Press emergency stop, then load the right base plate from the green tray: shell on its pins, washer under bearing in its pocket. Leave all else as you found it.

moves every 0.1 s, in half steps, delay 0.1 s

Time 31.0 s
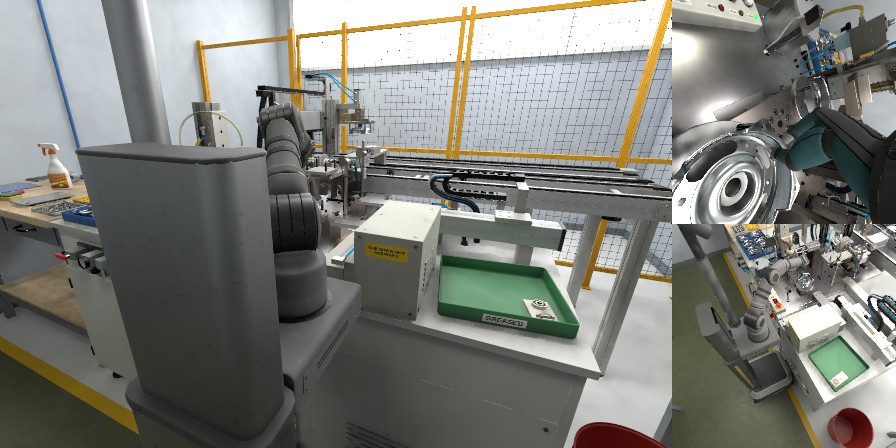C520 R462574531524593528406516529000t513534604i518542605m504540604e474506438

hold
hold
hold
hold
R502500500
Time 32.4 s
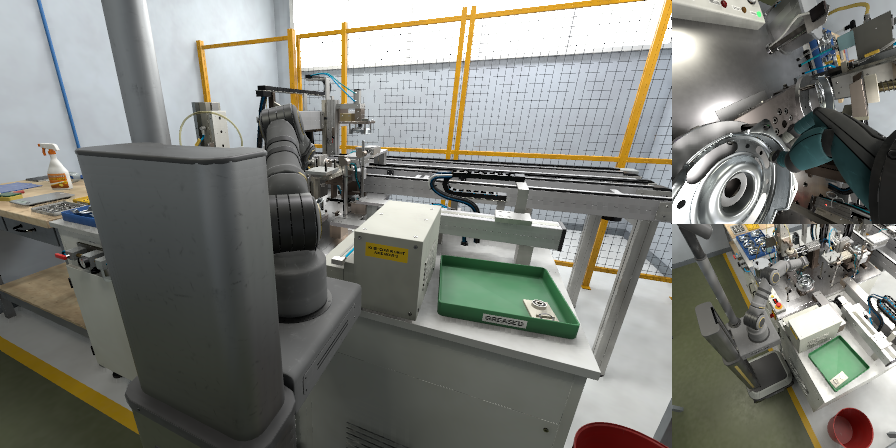C520 R462576531524593527406516529000t513531604i518545606m504543605e473506438

R502500500500500502500t500488500i500514499m500513500
Rt500490500i500511500m500512501
Rt499495500i500506500
hold
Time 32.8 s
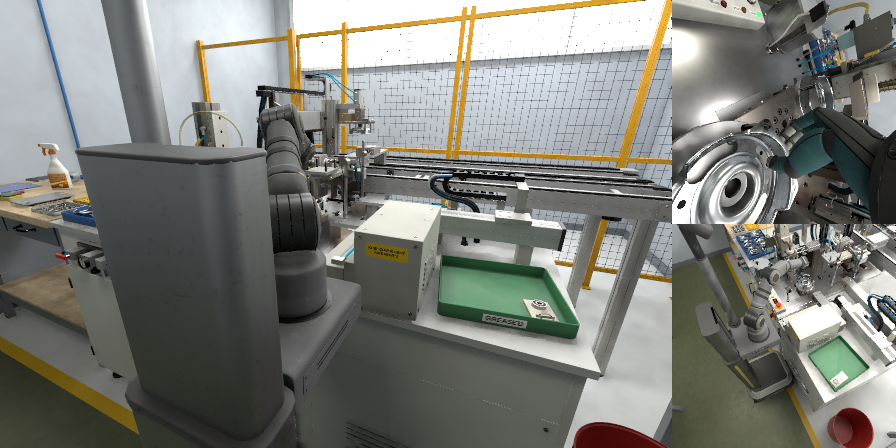C520 R462576531524593527406515529022t513521604i518557605m504555605e474506438

hold
R502496498t500501500
R502480498
R504462498500502500500
R506436498500508502500
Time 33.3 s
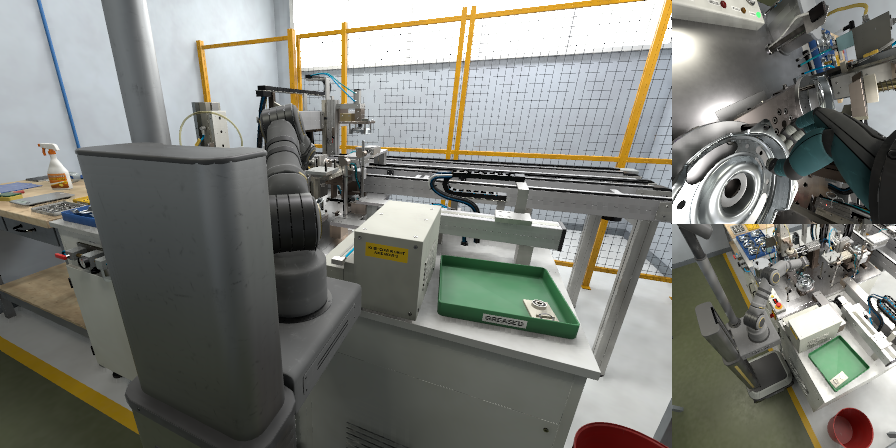C520 R462575531524593527406515529022t513522604i518557605m504556605e474506437

R510420495500518502500
R514418495502528504500e488468471
R518428493502534506500
R518444493502532506500
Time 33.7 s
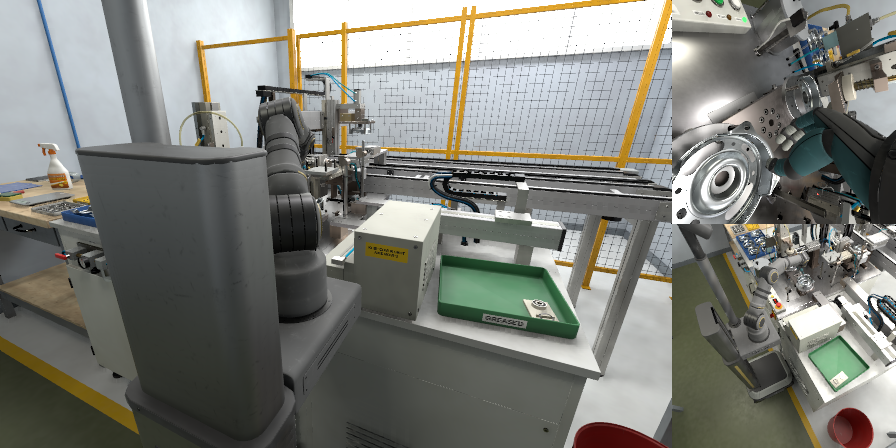C520 R463564530525593526409514538022t513522604i518557605m504556605e473501434

R516458493502528506500
R512474495
hold
hold
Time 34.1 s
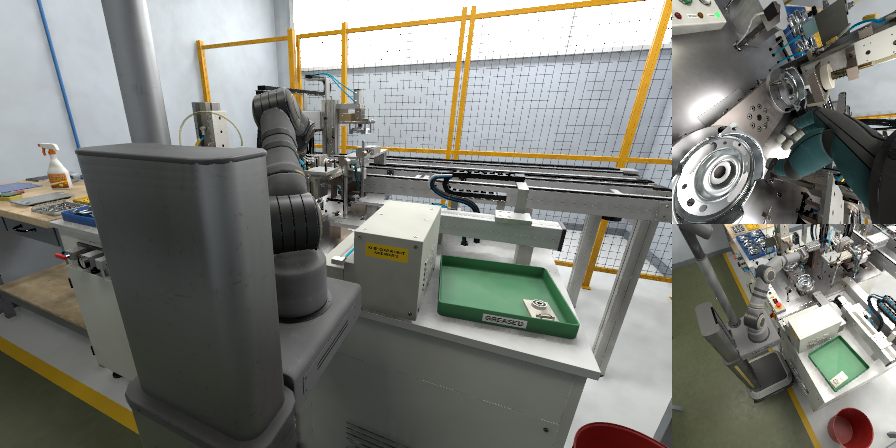C520 R465558529526594523415511551022t513522604i518557605m504556605e472498431

R502496500500502500500
hold
hold
hold
hold
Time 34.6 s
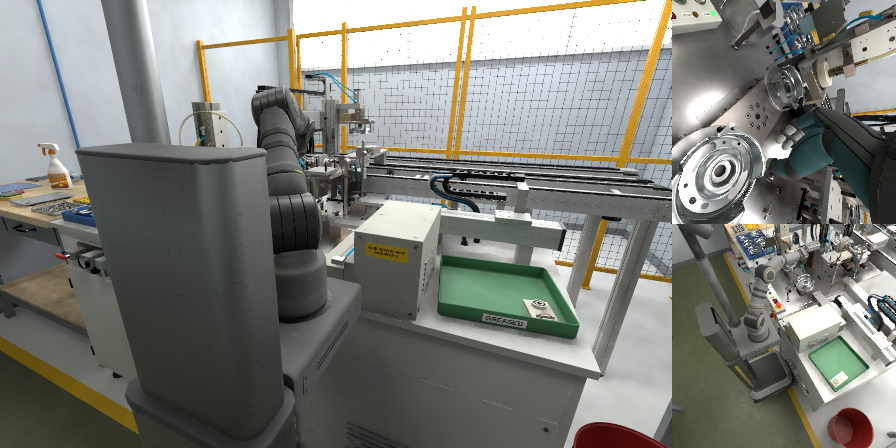C520 R466557529526594523415511552022t513522604i518557605m504556605e472498430

Rt500497501i500505501m500497498
Rt500487502i498515502m500487488
Rt500476501i496525500m501482474
Rt500473498i495525497m501485466
Rt501479497i497517496m501493471
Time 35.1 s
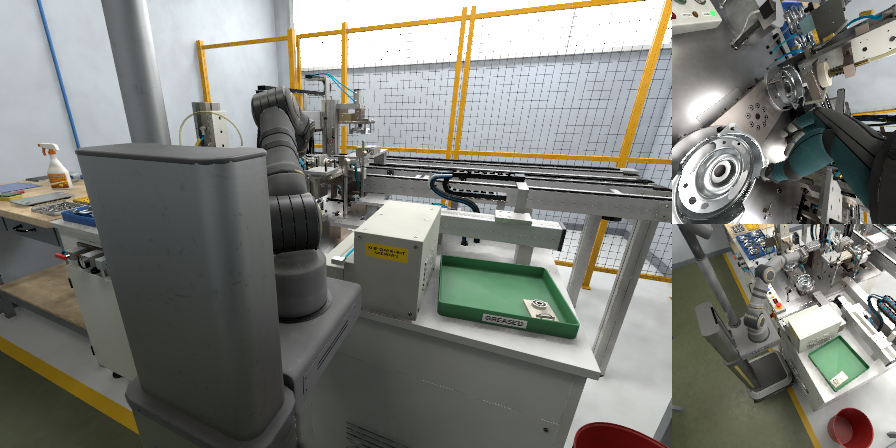C520 R466557529526594523415511552046t512501606i514581606m505538579e472498430

Rt500489498m500498486
Rt500495499m500499495
Rm500500497
hold
hold
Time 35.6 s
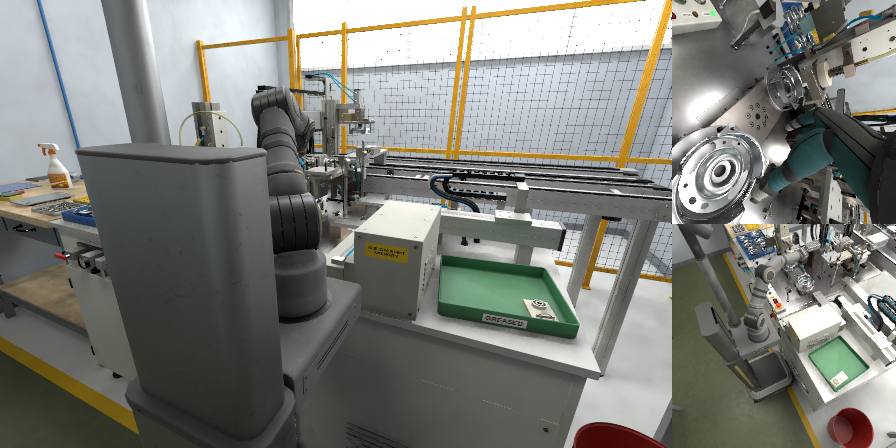C520 R466557529526594523415511552061t513489603i513589603m505536563e472498430

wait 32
R502496498500506502500t500502501i499495502
R504492496502514506500t500507501i499487496
R504488494503526510500t500510498i500483489
R506484494503536512500t500512494i500487487
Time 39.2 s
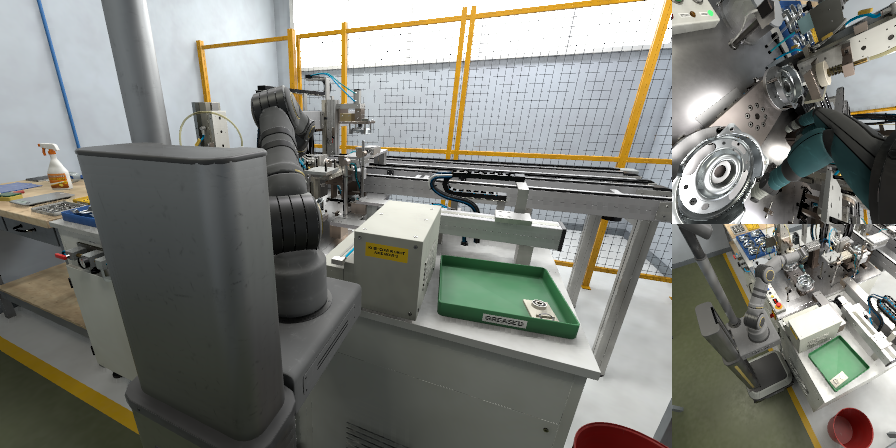C520 R466557529526594522417510555052t513493604i512578604m505536562e472497429

R507480492503542514500i501492491
R507478490503546516500i500497496
R511478487503548516500t501500490i500497499
R511478487503548516500t500501488
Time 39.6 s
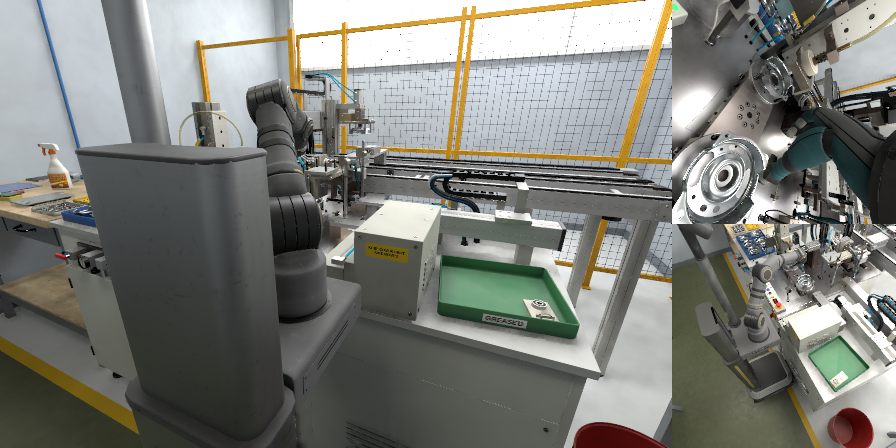C520 R466554528523596518431503572033t513506602i513567591m505536562e470494425

R513478487503550516500t500507492i500499500
R515478485505550516500t500506500i501493498m500500499
R517478483505550516500t500499500i500500499m501500500
R519478481505550516500t500502497i500501500
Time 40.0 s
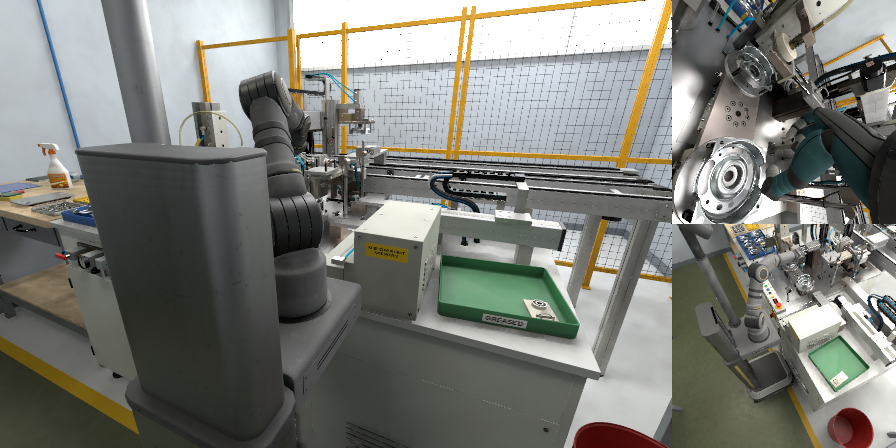C520 R468551526519597514452496588026t513511594i514563590m505536562e468491420

R521478481503550514500t500507496i501495499m500500499
R523480479503550514500t500498499i500501501m499500500e472490470
R527480478505550514500t500500499e472492470
R529480476505550514500m500500501e472494470
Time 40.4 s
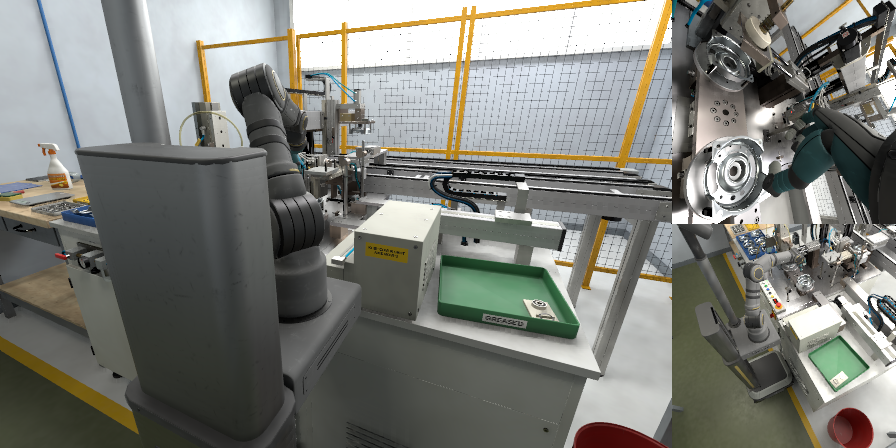C520 R471548523515598512478492597025t513512592i514563591m505536562e464489415

R532480474505550514500e472496470
R534482472503550514500
R538482468503550514500i500501500
R542482465503550514500
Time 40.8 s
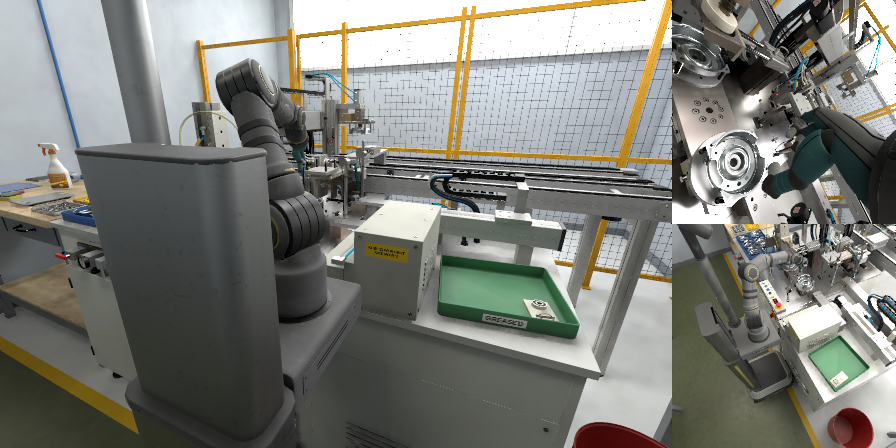C520 R475545519510599510505489599026t513513591i513566591m505536563e460488410

R546482461505550512500
R551482459505550512500
R555484454505550512500
R563484452503550510500
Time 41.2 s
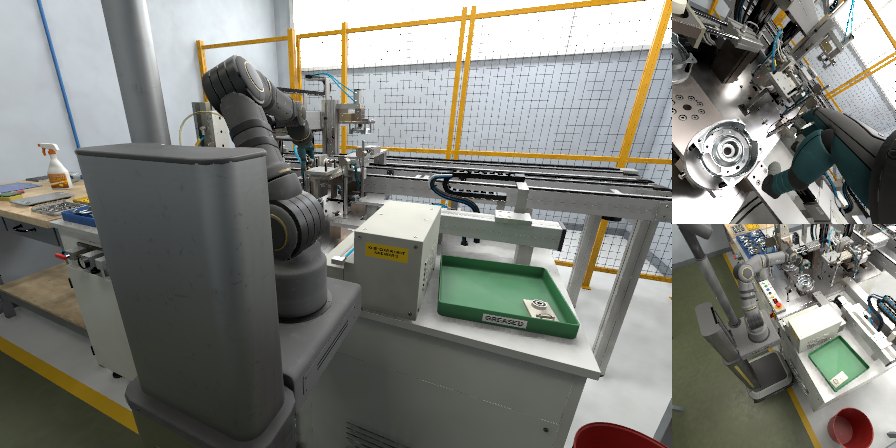C520 R482543513506599511532488594026t513513590i513566591m505536563e457488406

R569486448503552510500
R576486441503552508500
R588488432503552508500
R597490426503552508500
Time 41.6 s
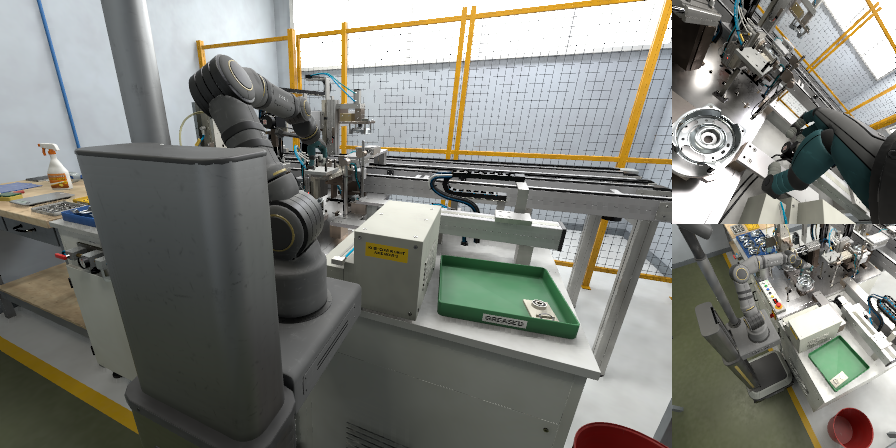C520 R492541505504599511556489582026t513513590i513566591m505536563e453489402

R609492419500550506500e479508487
R615494415500546504500
R621496410500544502500
R623498410500540502500
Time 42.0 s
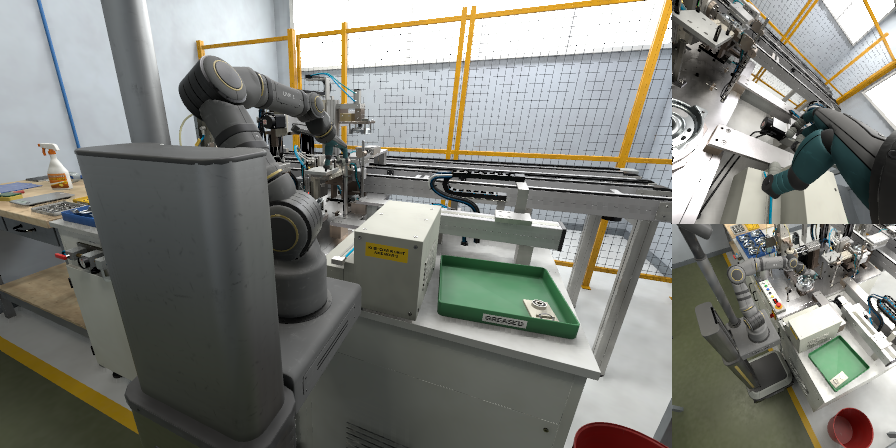C520 R508539492503599511576490564026t513513590i513566591m505536563e450490400

R622500408498540500500
R623500410498538500500
R623500410498538500500
R625500410498538500500
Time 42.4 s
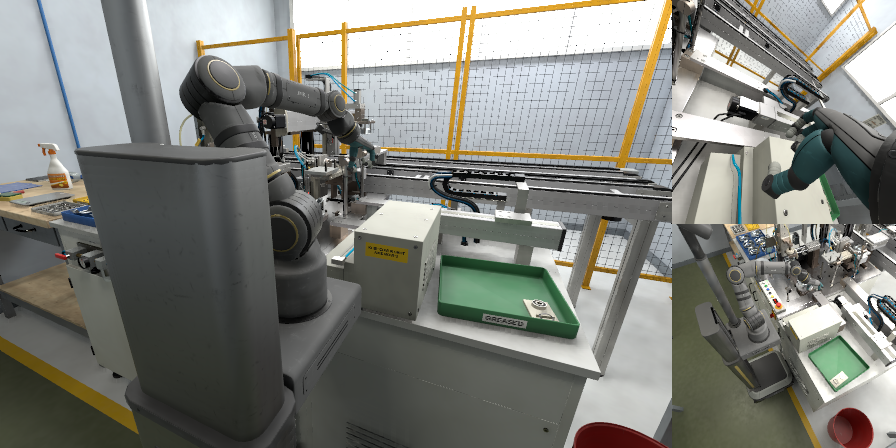C520 R527539478505599510588491547026t513513590i513566591m505536563e452489401

R624500408498538500500
R624502408498540500500
R623506410500540500500
R623510412500542500500
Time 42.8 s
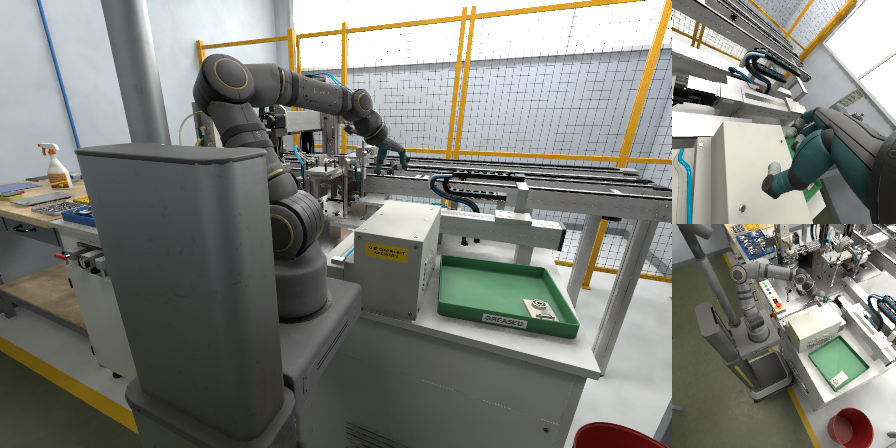C520 R546539465506599509596492528026t513513590i513566591m505536563e457488405

R623518412500542500500
R623526412498544502500
R621534414498546502500
R619542416500548502500
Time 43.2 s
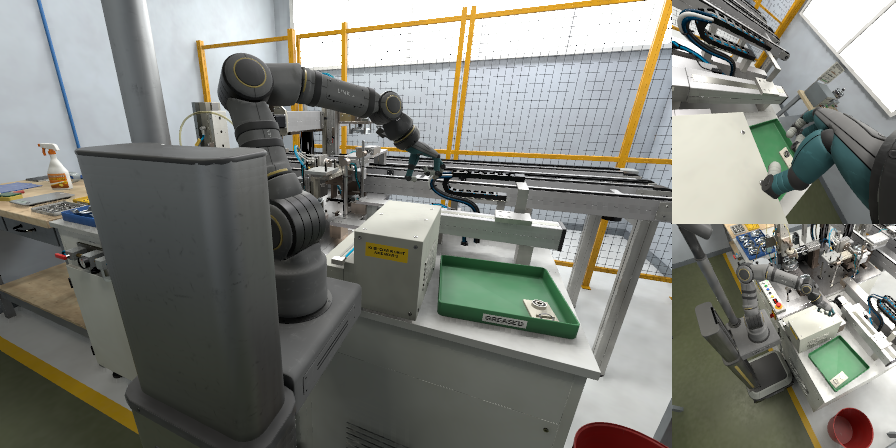C520 R565542451507600507600493506026t513513590i513566591m505536563e467487412

R617550420500550502500
R615558423500550502500
R612566427498552502500
R608574431498552502500
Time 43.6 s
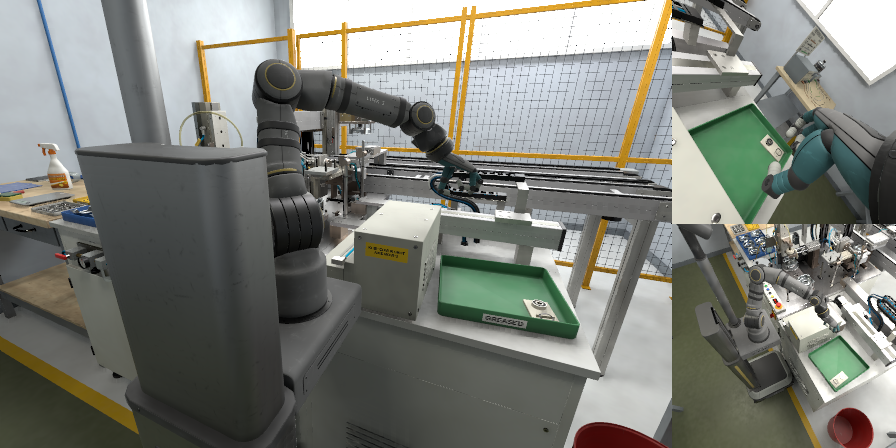C520 R583550439507600505598494480026t513513590i513566591m505536563e481491422

R602582435500552502500
R596588438500552504500
R591594442500552504500
R587600446500552504500
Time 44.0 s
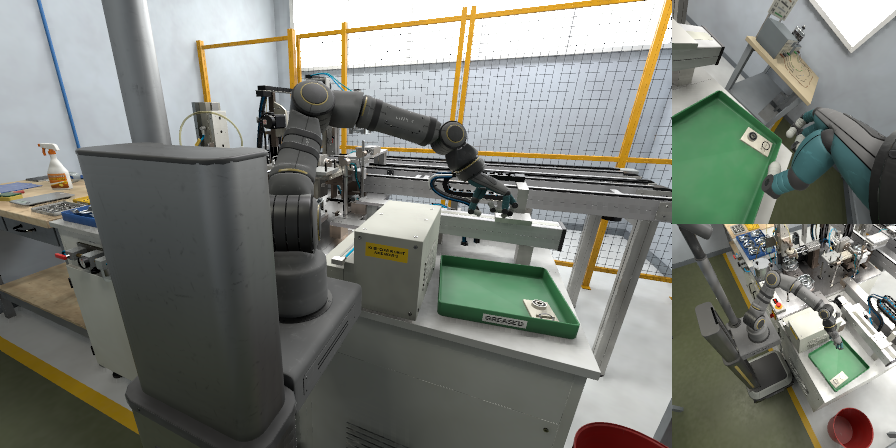C520 R599562429506600502588496453026t513513590i513566591m505536563e497501433

R583606451500552504500
R579610453500552504500
R575614455500552504500
R571616457500550504500
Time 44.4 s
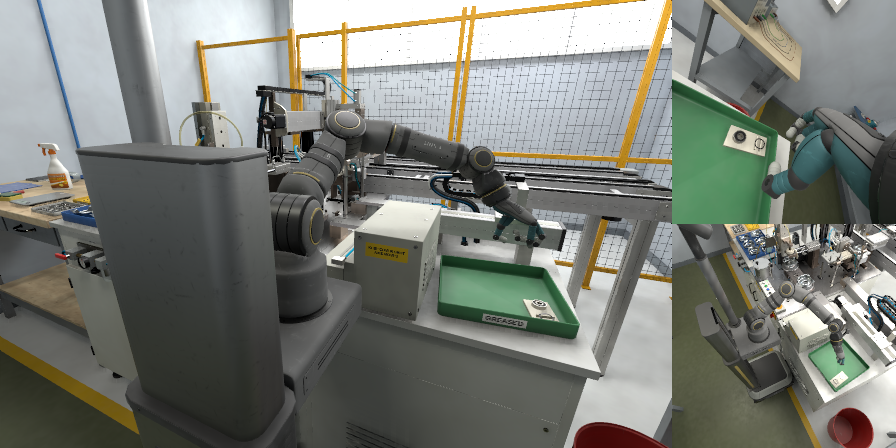C520 R611577421504600501572498431026t513513590i513566591m505536563e514517436

R566614462500548504500
R560606464500544504500
R548588471500538504500
R537568478500528504500
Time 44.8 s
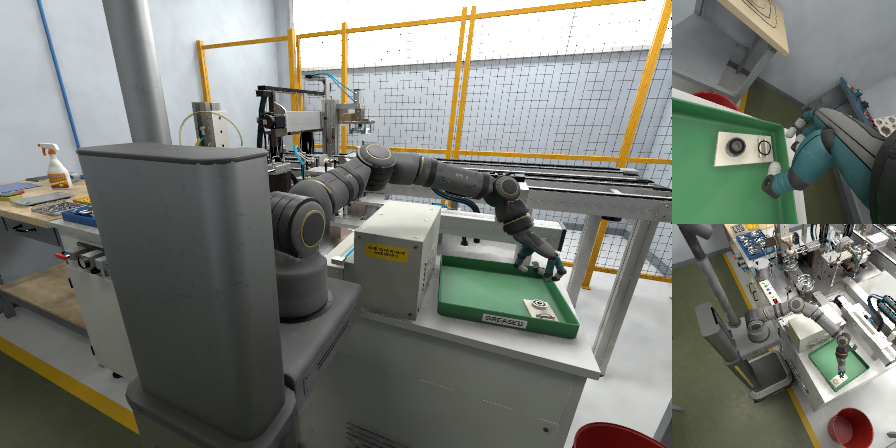C520 R622594415501600500552499415026t513513590i513566591m505536563e530534430

R521544487502518502500
hold
hold
hold
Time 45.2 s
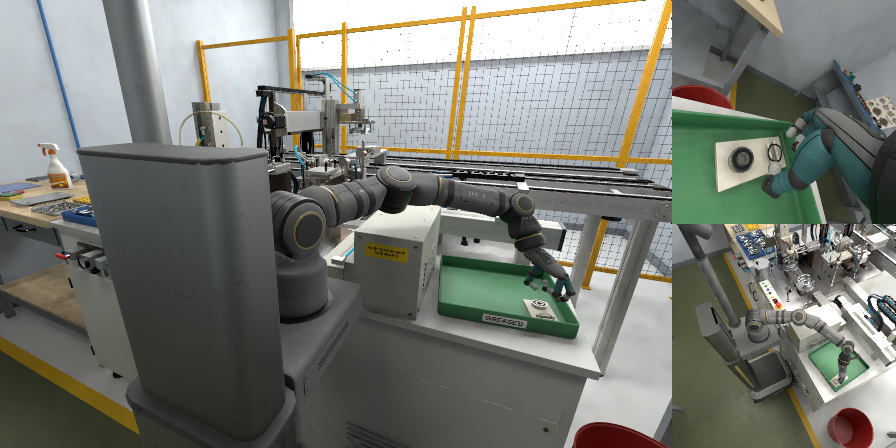C520 R625601413500600500543500410026t513513590i513566591m505536563e535540425

hold
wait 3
R498498502
hold
hold
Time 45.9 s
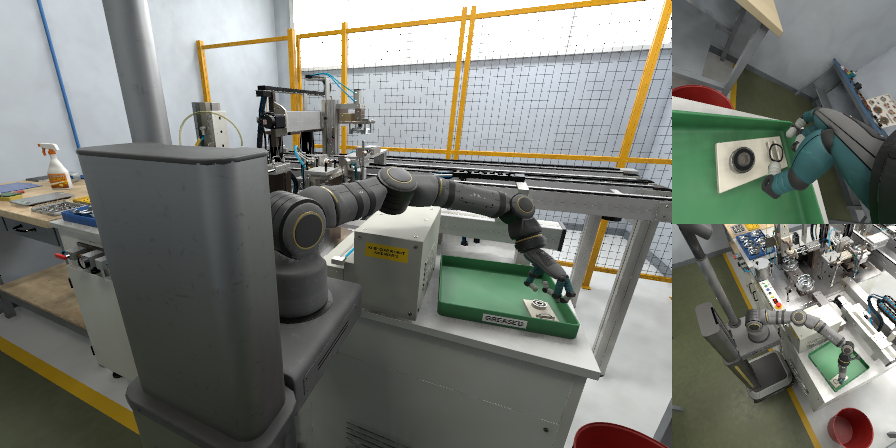C520 R625601413500600500543500410026t513513590i513566591m505536563e535540425

hold
hold
R497512490500502500500
R495524480500506500500
R492536472500508500500
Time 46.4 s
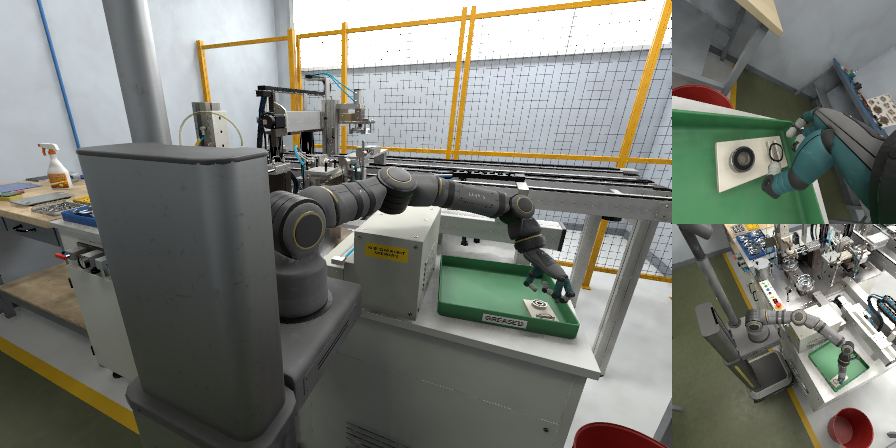C520 R625602412500600500542500409026t513513590i513566591m505536563e535540426

R492538470500508500500
R494536472
R495534478498504500500
R497530484
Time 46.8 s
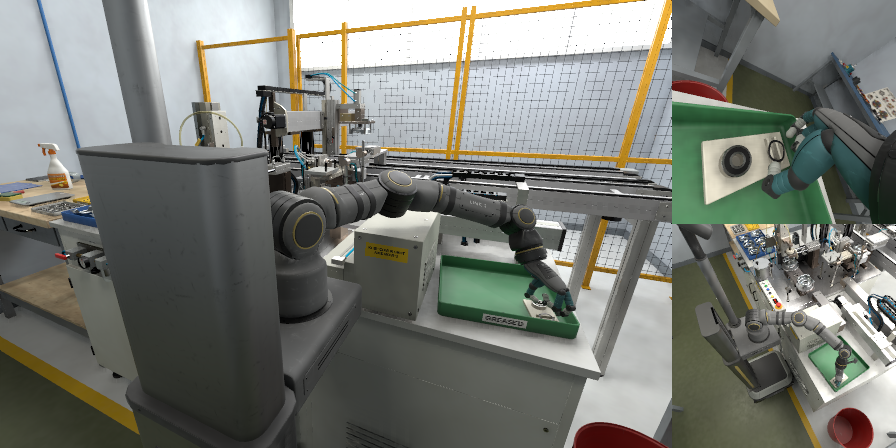C520 R624608408500600500539500408026t513513590i513566591m505536563e535542425

R497526490
hold
R498510498
hold
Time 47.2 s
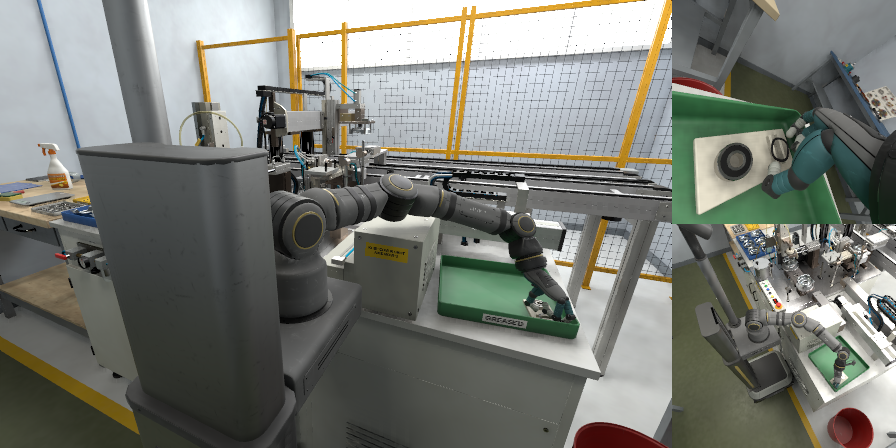C520 R624611406500600500538500408026t513513590i513566591m505536563e535544425

Rt500502500i500497500
R500500500t501508500i501492500
Rt501506500i500498500
Rt500503499i500498499m500500499
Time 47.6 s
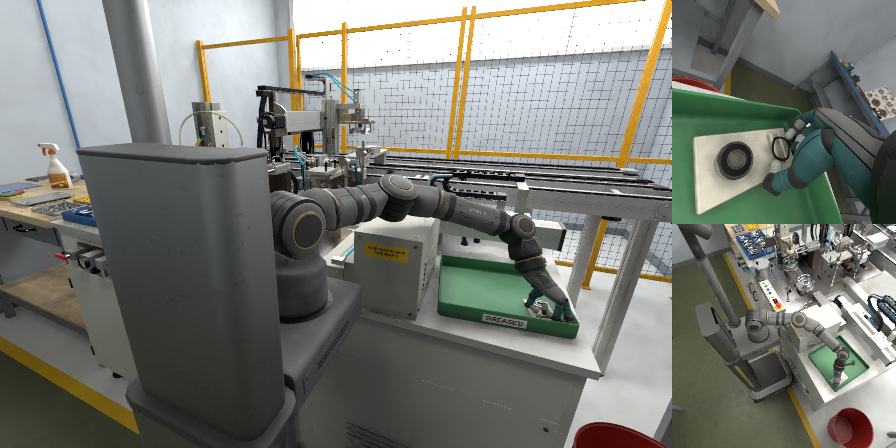C520 R624612406500600500538500408018t514518591i514561592m505536563e535544425

Rt500499500i500496500m500501500
Rt500501500m500501500
Rt500502500i500496500m500500501
Rt500504500i500497500
